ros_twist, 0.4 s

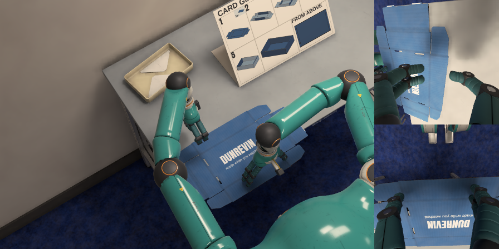R 375 -70 31, 1 0 -100, -1 100 0, 126, tips 0 -75 146, 12 74 147, -12 74 147. L 589 57 65, -29 0 -96, 96 0 -29, 43, tips 0 31 130, 12 -29 130, -12 -29 130. Base. Camera -219 395 1676, 46 -18 -87, -52 -85 -10

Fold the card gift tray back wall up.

right_twist: {linear: {x: -0.008, y: 0.000, z: -0.043}, angular: {x: 0.00, y: 0.00, z: 0.00}}
right_gripper: {position: 0.126}
right_thumb: {thumb_x: 0.000, thumb_y: 0.000, thumb_z: 0.000}
right_index: {index_x: 0.000, index_y: 0.000, index_z: 0.000}
right_middle: {middle_x: 0.000, middle_y: 0.000, middle_z: 0.000}
left_twist: {linear: {x: -0.002, y: -0.021, z: -0.040}, angular: {x: 0.00, y: 0.00, z: 0.00}}
left_gripper: {position: 0.043}
left_thumb: {thumb_x: 0.000, thumb_y: 0.000, thumb_z: 0.000}
left_index: {index_x: 0.000, index_y: 0.000, index_z: 0.000}
left_middle: {middle_x: 0.000, middle_y: 0.000, middle_z: 0.000}
cmd_vel: {linear: {x: 0.000, y: 0.000}, angular: {z: 0.000}}
